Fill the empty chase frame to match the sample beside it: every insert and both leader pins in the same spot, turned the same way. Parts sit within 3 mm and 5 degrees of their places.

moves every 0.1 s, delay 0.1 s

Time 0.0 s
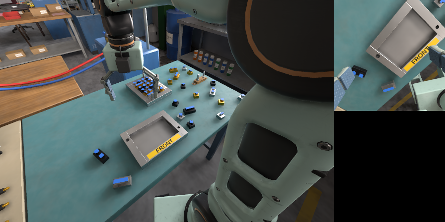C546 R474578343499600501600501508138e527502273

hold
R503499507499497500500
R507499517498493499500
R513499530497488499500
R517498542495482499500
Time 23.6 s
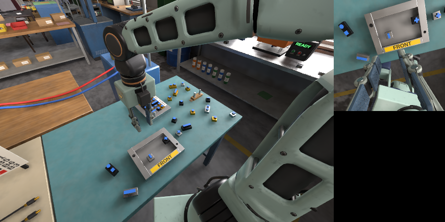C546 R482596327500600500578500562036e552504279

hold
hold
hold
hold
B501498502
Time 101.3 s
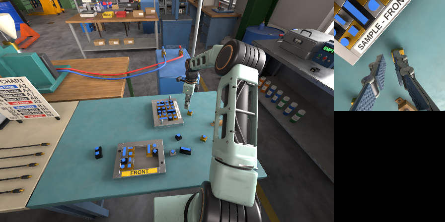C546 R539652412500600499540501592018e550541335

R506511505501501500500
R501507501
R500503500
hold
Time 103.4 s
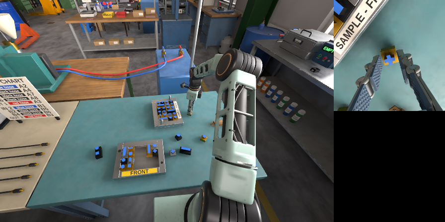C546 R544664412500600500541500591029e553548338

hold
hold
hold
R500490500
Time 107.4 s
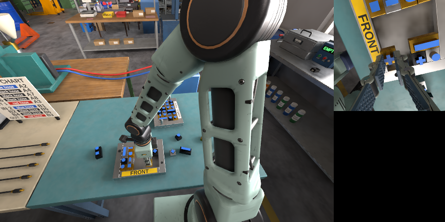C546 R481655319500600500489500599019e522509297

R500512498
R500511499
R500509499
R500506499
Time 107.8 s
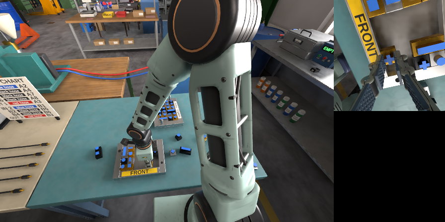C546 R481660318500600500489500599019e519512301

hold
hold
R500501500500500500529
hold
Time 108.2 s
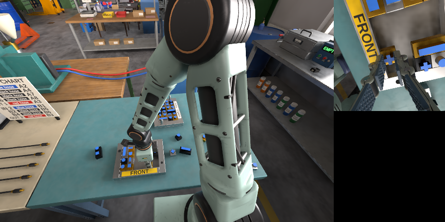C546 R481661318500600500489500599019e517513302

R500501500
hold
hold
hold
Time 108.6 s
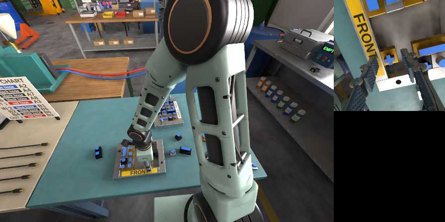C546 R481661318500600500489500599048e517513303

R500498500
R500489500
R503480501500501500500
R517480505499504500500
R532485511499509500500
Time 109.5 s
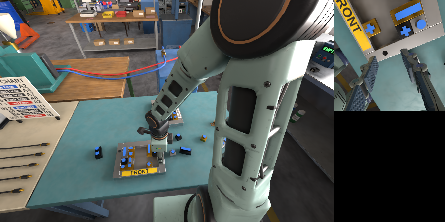C546 R500652325500600500507500600048e532507293

R559496521500517499500
R558497521500516499500
R560498522500517499500e523502503
R561499522500517499500
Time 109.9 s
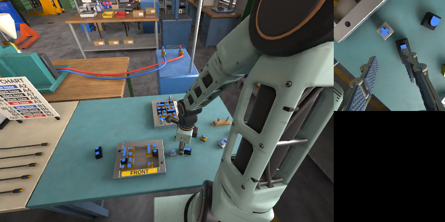C546 R526650334499600500532500595048e541506290

R561500522500517499500
R559501521500516499500
R559502521500516498500
R560503521500517498500
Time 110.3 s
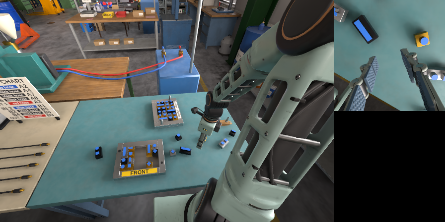C546 R552650343499600500554501584048e552509293

R557505521500516499500
R552506519501515499500
R541508515501512499500
R528509510500508499500
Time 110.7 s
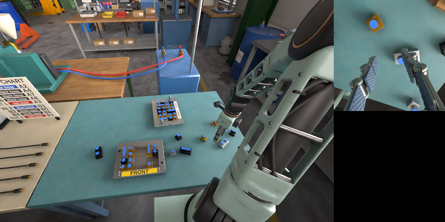C546 R577652352499600500573501568048e563514299

R515510506
R504510503
R499506500501500499500
hold
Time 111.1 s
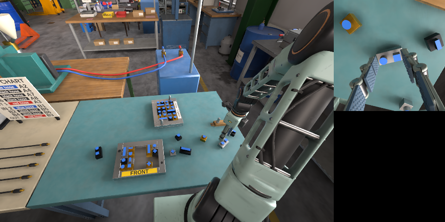C546 R585656355499600499578501563048e567518303

hold
hold
R500500501500500500515
hold
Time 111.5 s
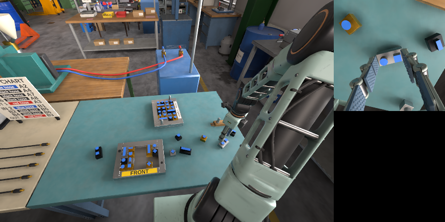C546 R584657355500600500578500563048e567518303

hold
hold
R501502499
R504509494
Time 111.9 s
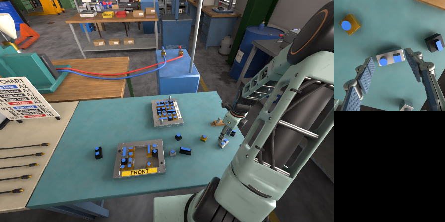C546 R584657355500600500578500563063e567518303

R506517490
R504518492
R501514497
R500508499
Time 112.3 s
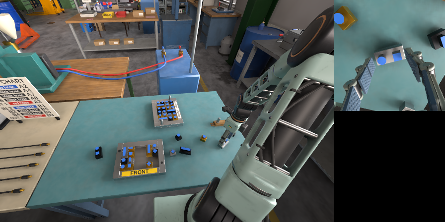C546 R586662352500600500578500563063e570520305

hold
hold
hold
R500500500500500500474
hold
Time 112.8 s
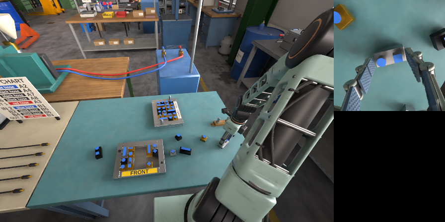C546 R586664352500600500578500563063e570521306

hold
hold
hold
hold
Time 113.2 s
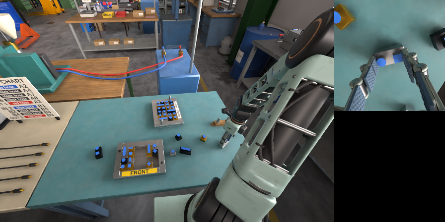C546 R586664352500600500578500563048e570521306

R500497500
R500481500
R500467500
R500472500
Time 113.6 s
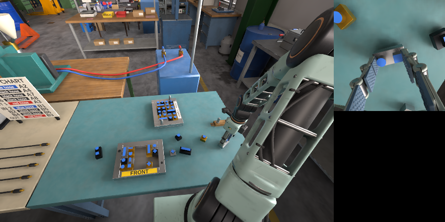C546 R586662351500600500578500563048e569520304

hold
R501499501
hold
R497498499500498500500
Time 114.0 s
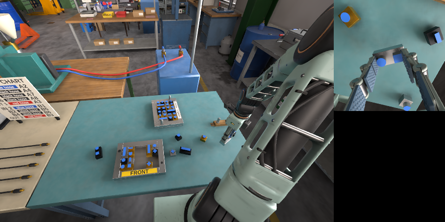C546 R586655352500600500578500563048e567517300

R483496496500488500500
R467494492500477500500
R453491488500467499500
R444490486500460500500
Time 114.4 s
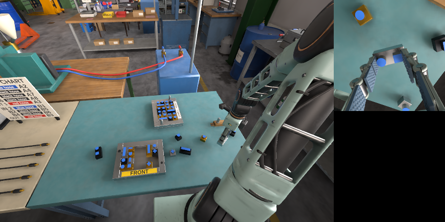C546 R579654350500600500566500575048e565515298

R441490485500457501500
R442491485499457501500
R441492485499457501500
R441493485500458501500
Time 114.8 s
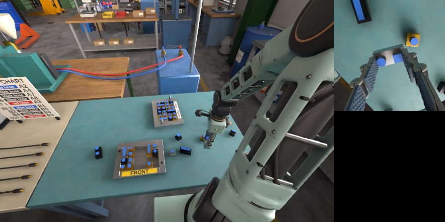C546 R555650344501600500509500600048e555509293

R441493485500457501500
R441493485499457501500
R441495486499457501500
R442496486499458502500e493502506
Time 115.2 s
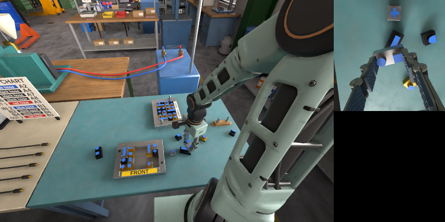C546 R529647337501600500447500585048e547506289

R441496486499458502500e495504511
R441497486500458501500
R443499487500459501500
R447502487499462501500
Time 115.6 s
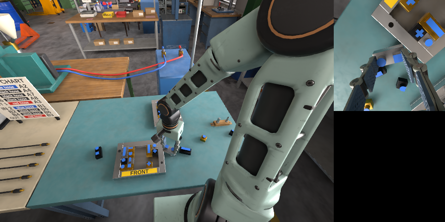C546 R504646331501600500407501537048e542507293

R458505490499470502500
R470507493500479502500
R485508497500489501500
R495508499
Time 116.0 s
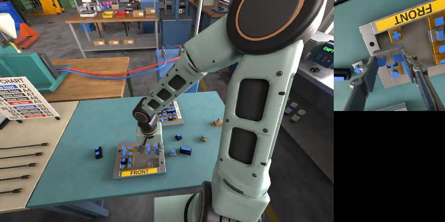C546 R485648326500600500400500492048e538512304

R500506500
R501503500
hold
hold
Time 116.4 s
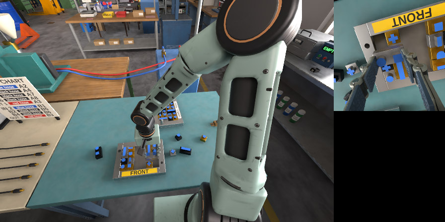C546 R484651326500600500401500489048e536514307

hold
R500506501
R500513502
R500514502
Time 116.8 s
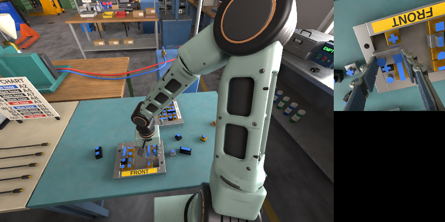C546 R484653326500600500401500489048e536514308

R500511501
R501511500
R501511500
R501508501
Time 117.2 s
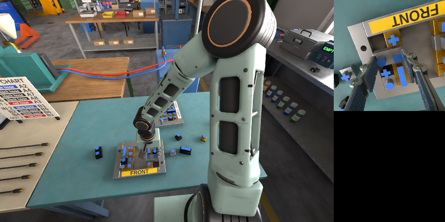C546 R484659327500600500401500489048e533517313

R500506500
R500502500
hold
hold
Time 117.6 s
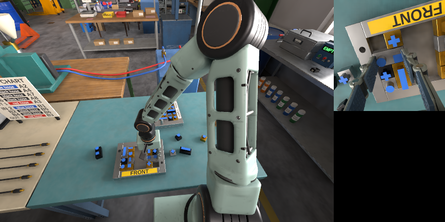C546 R484662327500600500401500489048e531519315

R501501500500500500515
R501501500500500500507
hold
hold
R500494500
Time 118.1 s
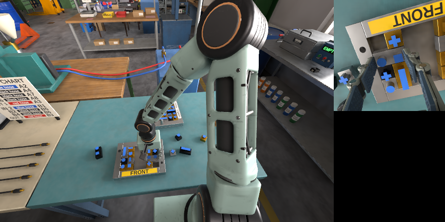C546 R484662327500600500401500489055e531519315

R500484500
R508480503500505500500
R521483508500513500500
R536488514500520500500
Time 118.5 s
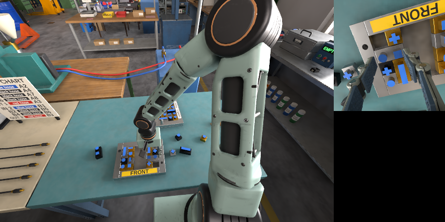C546 R486656328500600500400500492055e535516311

R548491519500527500500
R554494520500531500500
R555495520500531500500
R554496521500531499500
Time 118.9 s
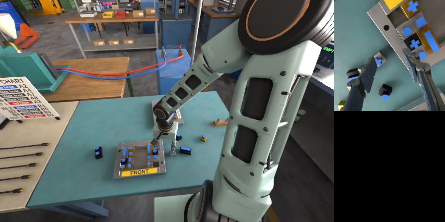C546 R505652335500600500404500529055e544511302

R555496521500531499500
R554497520500531499500
R556498521500531499500
R556499521500531499500
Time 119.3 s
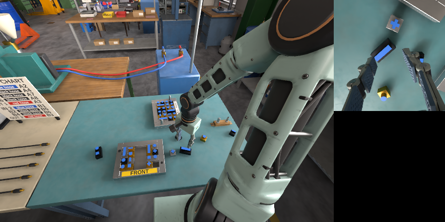C546 R529650344499600500428499569055e553510297

R555499521500531499500
R554499521500531499500
R555499521500532499500
R555500521500531499500
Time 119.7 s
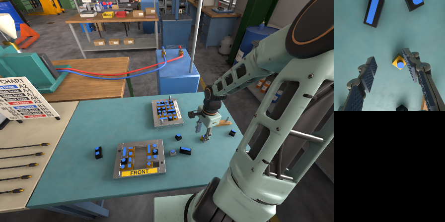C546 R553650353499600500468500595055e561513298

R555501521500530499500
R556502522500531499500
R554503521500531499500
R552503520501530498500
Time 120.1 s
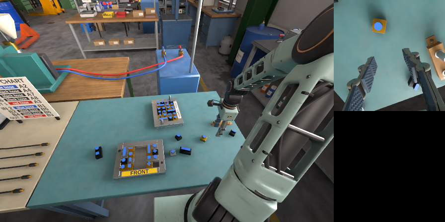C546 R581650364499600499521501598055e571520303

R550504519501528498500
R542506516500524499500
R532508513500518499500
R519509508501511499500
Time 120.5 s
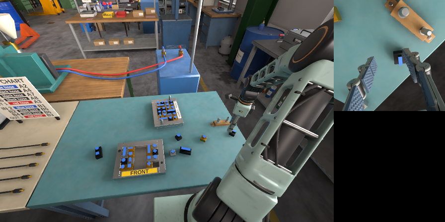C546 R599652370499600499554501584055e576526308

R507509503501504499500
R502508500
hold
R499501500
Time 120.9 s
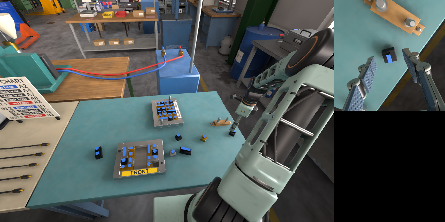C546 R604656373500600500562500578055e578530311

hold
hold
R503509495500500500468
R506517491
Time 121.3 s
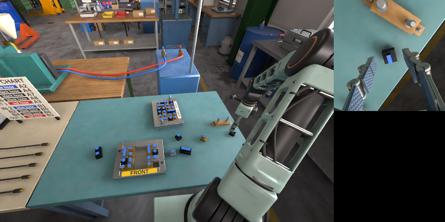C546 R604656372500600500562500578055e578530311

R506519493
R503514497
R500508499
hold
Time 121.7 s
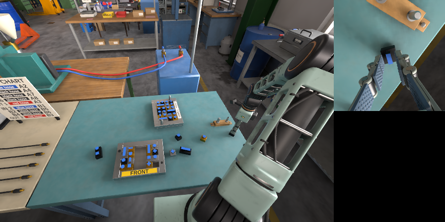C546 R606663370500600500562500578023e581532312

hold
hold
R500500500500500500477
hold
hold
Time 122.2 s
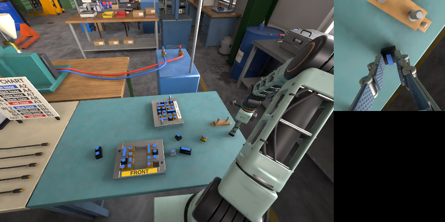C546 R606664370500600500562500578023e581533312

hold
hold
hold
R500490500
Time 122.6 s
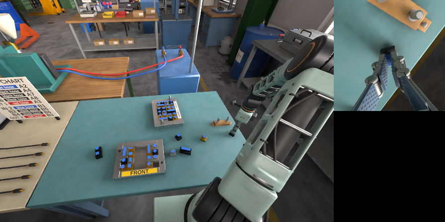C546 R606664370500600500562500578008e581533312

R501472501
R500468500
R500482500
hold
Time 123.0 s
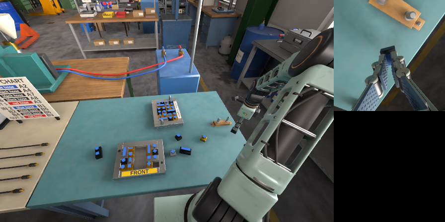C546 R606655370500600500562500578008e579528309

hold
hold
R485497493500498500500
R469495487500494500500
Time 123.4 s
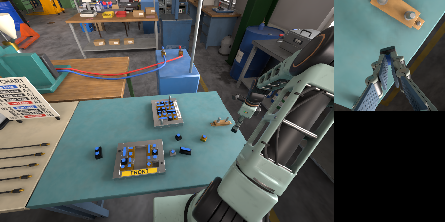C546 R606654370500600500562500578008e579528309

R455493481500491500500
R448492478500490500500
R447493477500490500500
R447493477499490501500
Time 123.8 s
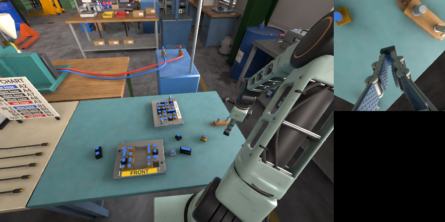C546 R589652362501600501553499585008e570519303

R445493476499490501500
R446493477499490501500
R446494477499489501500
R446494476499489501500
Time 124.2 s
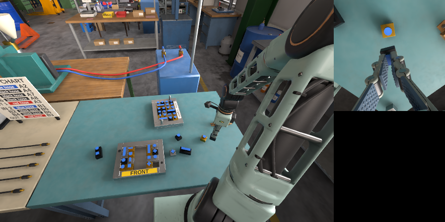C546 R565649353501600501539499592008e558512297

R446494477500490500500
R445495476499490500500
R446496477499489501500
R447496478499489501500
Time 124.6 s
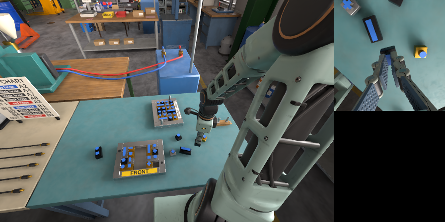C546 R542647342501600500524499597008e547506290

R447497477500490501500
R445498477500490501500
R445498477499489501500
R445499478499489501500
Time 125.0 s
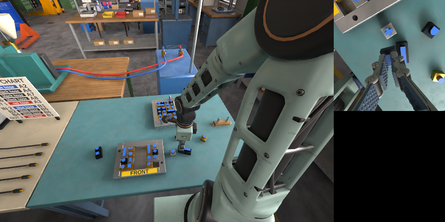C546 R518646332501600501509499600008e538504285

R449501479499490501500
R454503480500492501500e491503511
R463505485500493501500e492505514
R473507490499495501500
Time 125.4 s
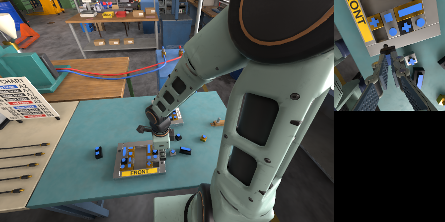C546 R496646322501600501493500600008e532505287

R485508495
R495509499
R500507500500500501500
R500504500
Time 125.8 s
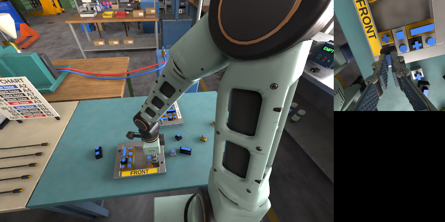C546 R489650319501600500489501599008e529507293

R500501500
hold
hold
R501506500
